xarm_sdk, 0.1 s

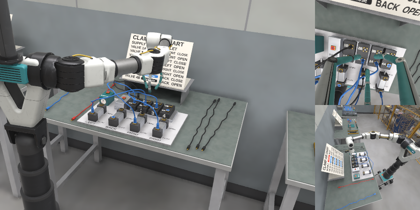R 679 -379 1005, -1 0 -100, -46 -89 0, 51, tips 0 -30 199, 26 15 199, -31 18 199. Base. Camera -934 -678 1803, 86 14 -48, 18 -98 5
arm.set_servo_cartesian([679.0, -379.2, 1004.9, -179.9, 0.4, -27.6])
arm.set_gripper_position(250)
arm.move_thumb(0.0, -30.1, 199.0)
arm.move_index(26.2, 14.9, 199.2)
arm.move_middle(-31.0, 18.2, 199.2)
base.move(0.0, 0.0, 0.0)

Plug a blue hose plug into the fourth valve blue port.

arm.set_servo_cartesian([684.9, -374.9, 1064.2, -180.1, 0.2, -27.6])
arm.set_gripper_position(195)
arm.move_thumb(0.0, -29.1, 199.0)
arm.move_index(25.2, 14.9, 199.2)
arm.move_middle(-29.0, 17.2, 199.2)
base.move(0.1, 0.2, 0.0)
